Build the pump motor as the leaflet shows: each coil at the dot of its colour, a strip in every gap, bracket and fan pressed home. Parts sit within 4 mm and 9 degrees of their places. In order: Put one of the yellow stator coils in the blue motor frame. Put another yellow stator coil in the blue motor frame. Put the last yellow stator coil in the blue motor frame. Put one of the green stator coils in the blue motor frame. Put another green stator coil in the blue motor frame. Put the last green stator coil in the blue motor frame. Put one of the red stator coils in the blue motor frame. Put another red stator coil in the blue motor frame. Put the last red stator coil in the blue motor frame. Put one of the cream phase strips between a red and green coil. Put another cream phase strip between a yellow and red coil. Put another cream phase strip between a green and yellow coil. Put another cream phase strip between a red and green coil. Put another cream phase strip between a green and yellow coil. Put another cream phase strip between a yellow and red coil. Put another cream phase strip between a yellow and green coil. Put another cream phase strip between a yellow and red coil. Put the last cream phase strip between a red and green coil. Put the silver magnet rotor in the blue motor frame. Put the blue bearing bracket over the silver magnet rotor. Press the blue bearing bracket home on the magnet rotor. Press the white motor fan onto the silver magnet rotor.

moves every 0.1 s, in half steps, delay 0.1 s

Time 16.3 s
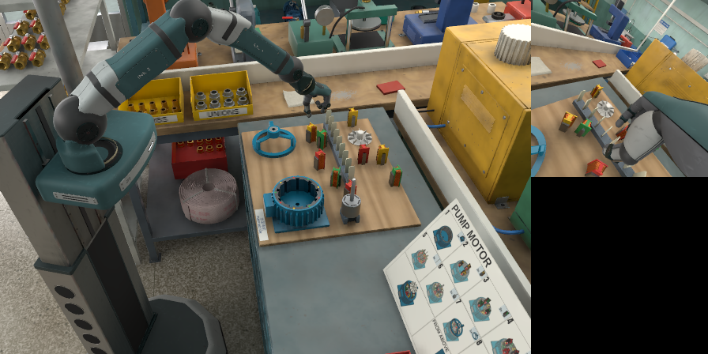C542 R535728571496600509591500542022t515521624i515572626m506544575e454621514

B506500474
R504500496 B509500456
B512500443
B514499435
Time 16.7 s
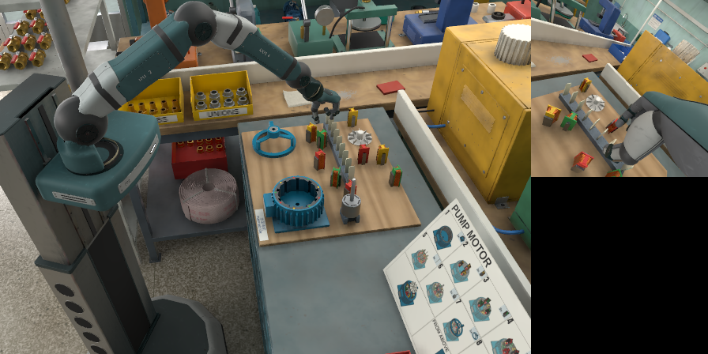C542 R543728559497600509593500536022t515521624i515572626m506544575e459621508

R502502498 B514499431
B514499431
B513499436
R498498500 B511500447
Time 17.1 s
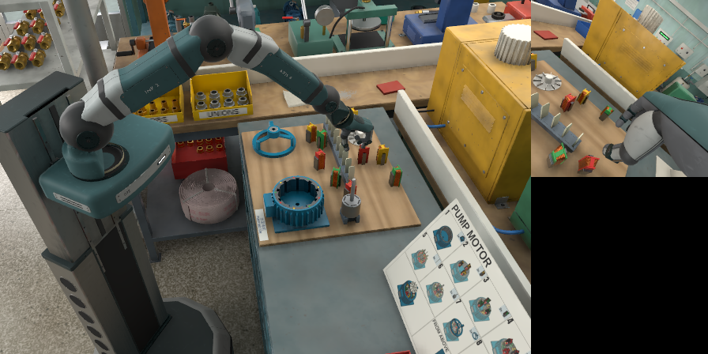C542 R560728526498600509598500519022t515521624i515572626m506544575e469621488

B508500460
R498498504 B505500475
hold
R498500502
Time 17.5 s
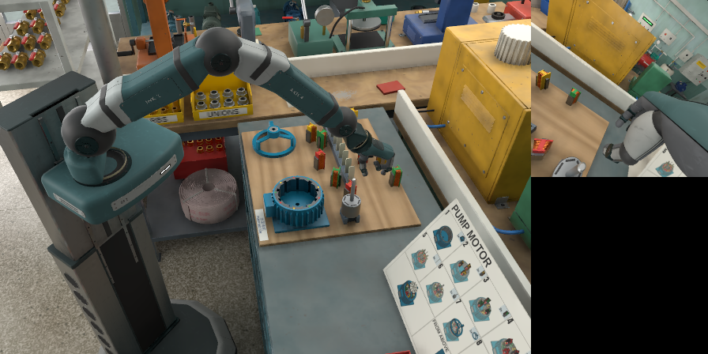C542 R570728496500600510600500504022t515521624i515572626m506544575e473621475

R498500502
hold
hold
R492506523496490496500
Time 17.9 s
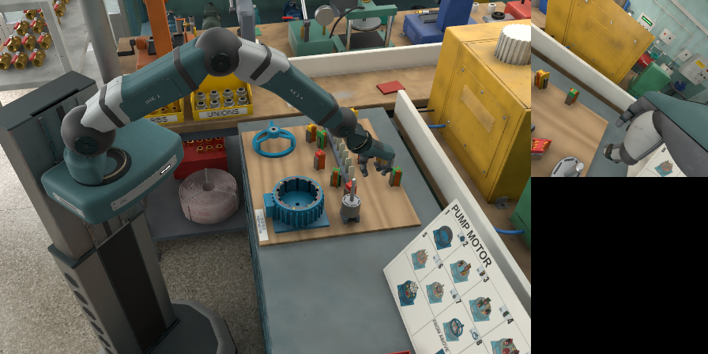C542 R570728497500600510600500504022t515521624i515572626m506544575e473621476

R484512551492478495500
R474518580485466491500
R470524599483458487500
R464528609481454483500
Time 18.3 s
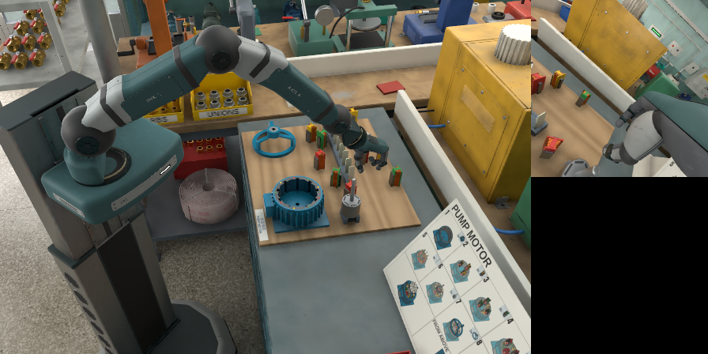C542 R567730506503600504598497519022t515521624i515572626m506544575e473622480

R461530615481452483500
R459530620480452481500
R459528618482452479500
R457530616482454479500
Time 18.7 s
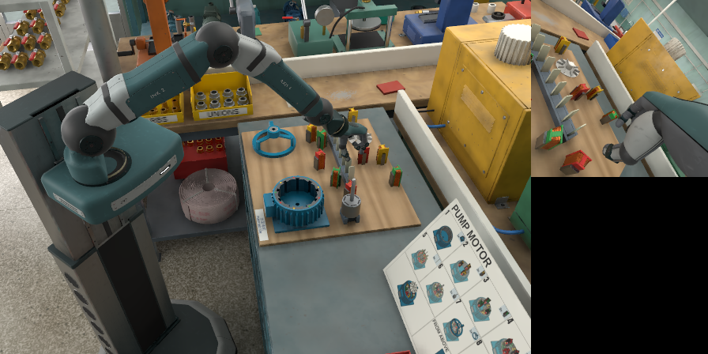C542 R560737530516598492584491553022t515521624i515572626m506544575e471625492

R457530618482454479500
R457532618482454479500
R457532616482454477500
R455532616482456475500
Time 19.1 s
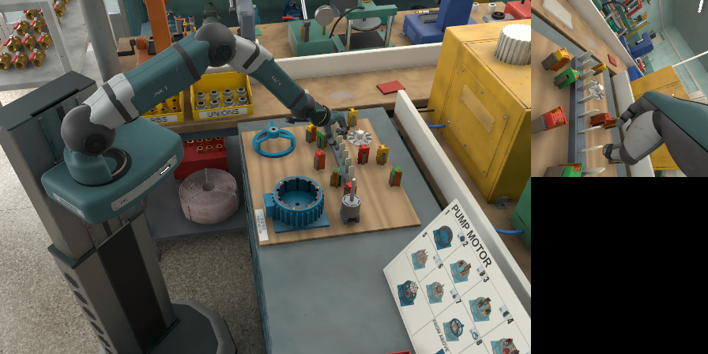C542 R552743554534593487559489580022t515521624i515572626m506544575e467632504

R455530614484456475500
R457530614484458473500
R457532612486460473500
R458532606488462475500
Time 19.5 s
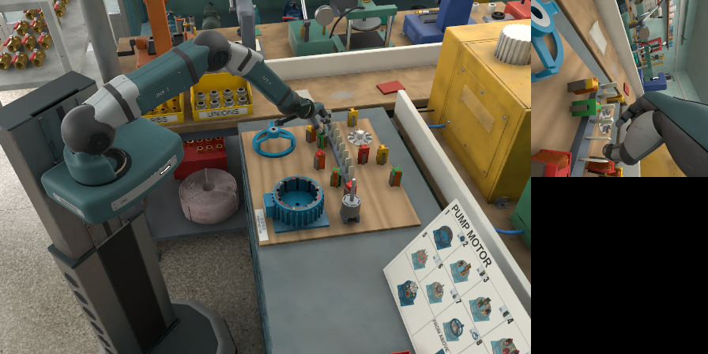C542 R544749578555583490528493596022t515521624i515572626m506544575e463643516

R462528597488466477500
R470520575490474481500
R478514550495482486500
R488508525
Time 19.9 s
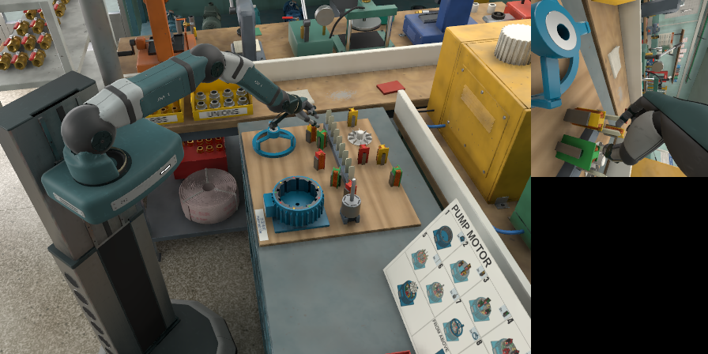C542 R537755598569572498503499600022t515521624i515572626m506544575e457655524

R495502510500498498500
hold
hold
R500478496
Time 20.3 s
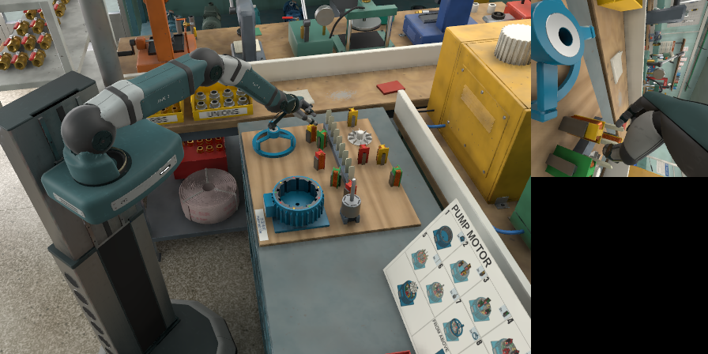C542 R536756602572570500499500600022t515521624i515572626m506544575e456658525

R503458488
R511444465500504500500
R520438442500508500500
R528432426500512500500
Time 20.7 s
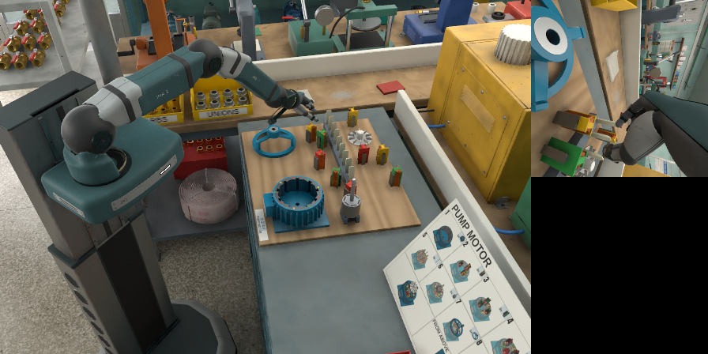C542 R537749598572570499501500600022t515521624i515572626m506544575e457649524

R533434415500514500500
R532438417500512500500
R528444424500512500500
R523458440498510502500
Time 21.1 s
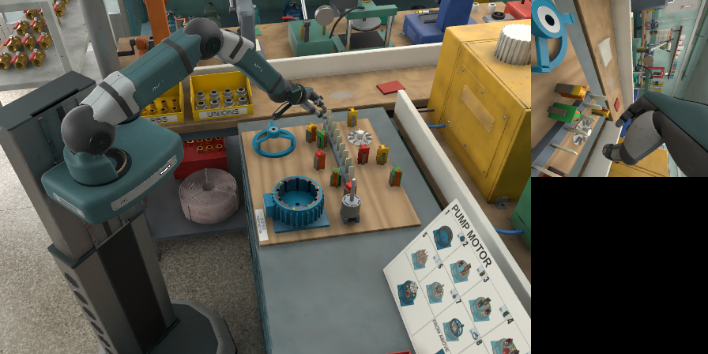C542 R543735582572569494509499600022t515521624i515572626m506544575e459632516

R517472459498506502500
R510486477500504500500
hold
hold
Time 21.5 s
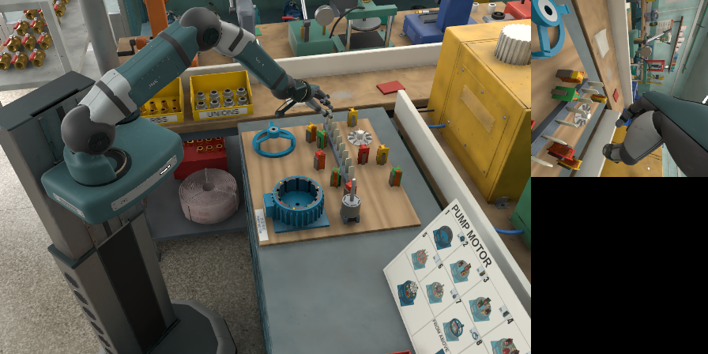C542 R546728573571570490514500599022t515521624i515572626m506544575e459625512

hold
hold
hold
B492500504
B478500512
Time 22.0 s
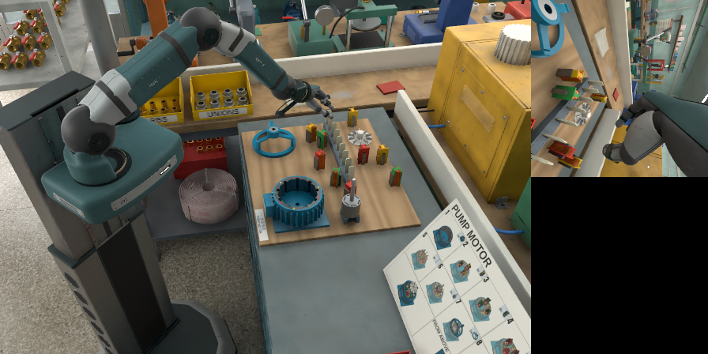C542 R546728573571570490514500599022t515521624i515572626m506544575e459625511

B464499521
R491496507 B452499530
B444498533
B441498534
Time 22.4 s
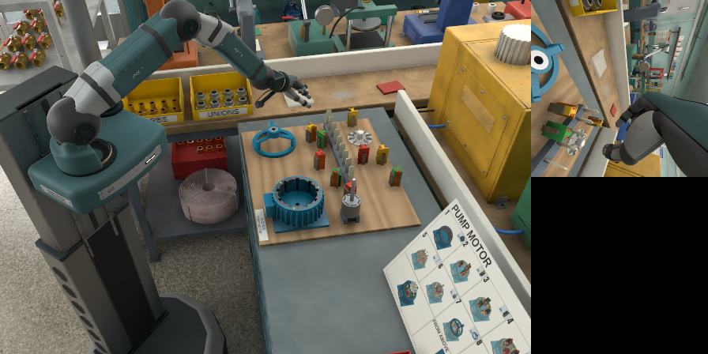C542 R525728593571570495508500600022t515521624i515572626m506544575e446625523

R500500498 B442498533
B448498530
B457499525
B470499516
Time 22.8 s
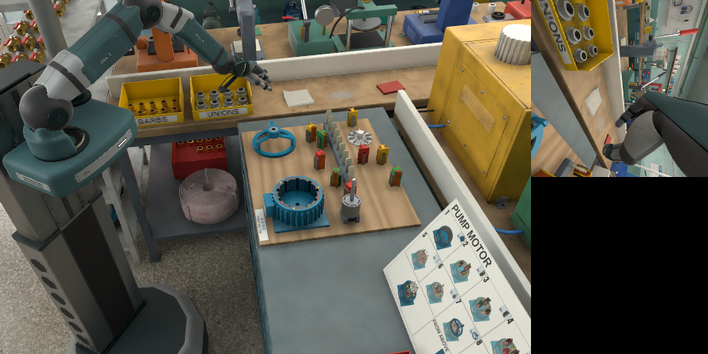C542 R492728619572570502498500600022t515521624i515572626m506544575e420625543

R506500496 B485500508
B500500503
B515500504
B528500510
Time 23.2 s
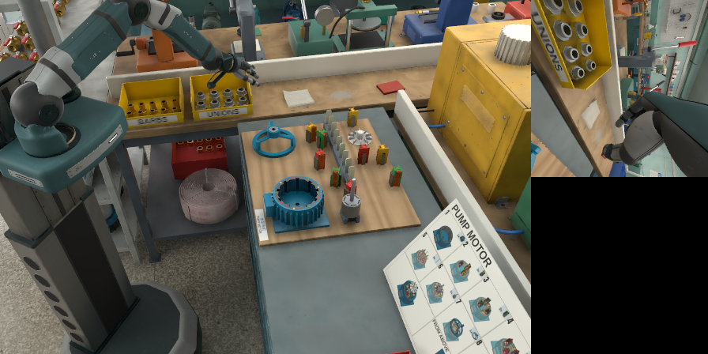C542 R486728624572570503496500600022t515521624i515572626m506544575e411625548

B540500516
B550500520
B557501524
R500500500 B562501527
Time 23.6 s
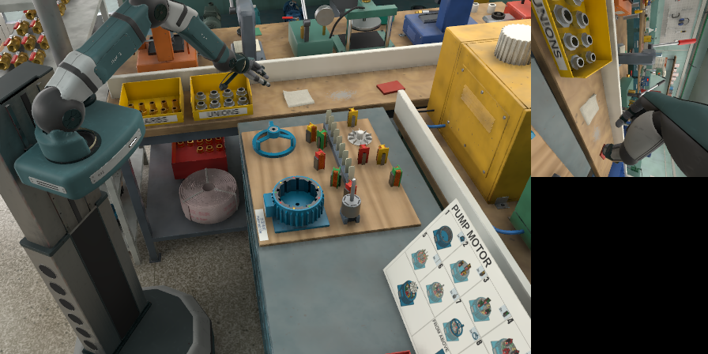C542 R496728623571570507491500600022t515521624i515572626m506544575e424625544

B564501527
B563501526
B559501525
B552501522
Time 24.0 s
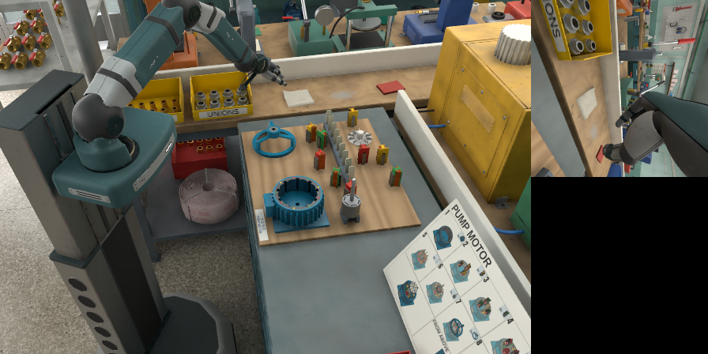C542 R508728624571570512484500599022t515521624i515572626m506544575e444625539

R498500500 B542501518
R498500500 B531500513
B518500507
hold
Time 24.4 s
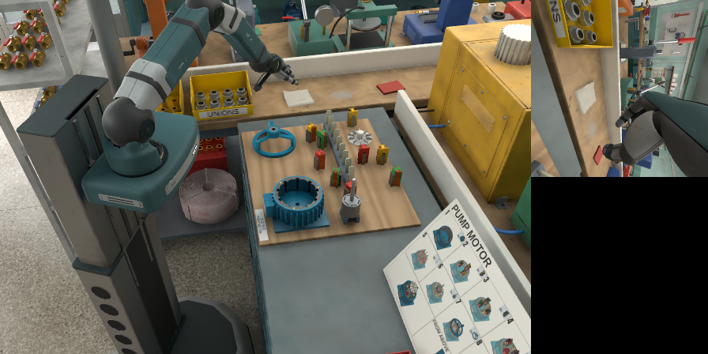C542 R519728625570570516478500598022t515521624i515572626m506544575e459625537

hold
hold
hold
hold
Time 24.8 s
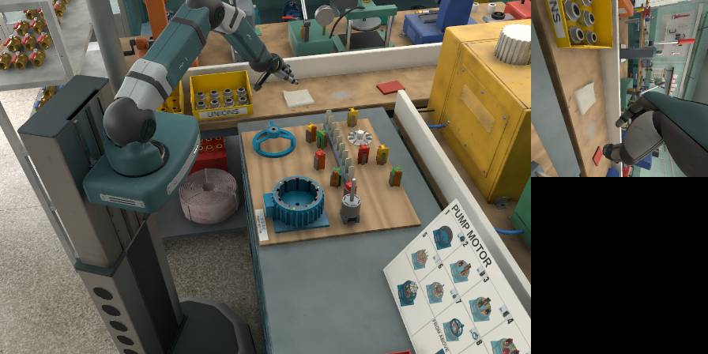C542 R519728625570570516478500598022t515521624i515572626m506544575e460625537

hold
hold
hold
hold
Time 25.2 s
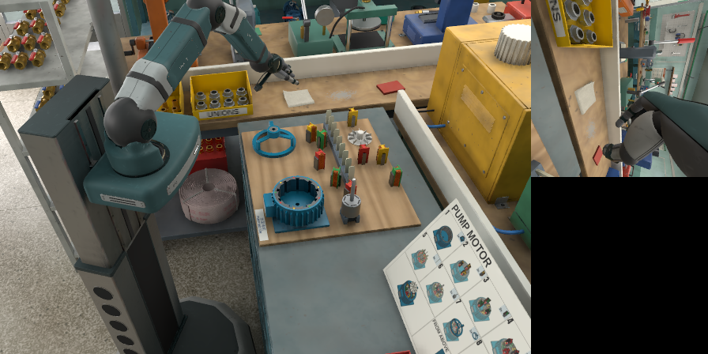C542 R519728625570570516478500598022t515521624i515572626m506544575e460625537

R507510489503510512500
R514520479506524528500
R525532466511538541500
R533540457514548549500
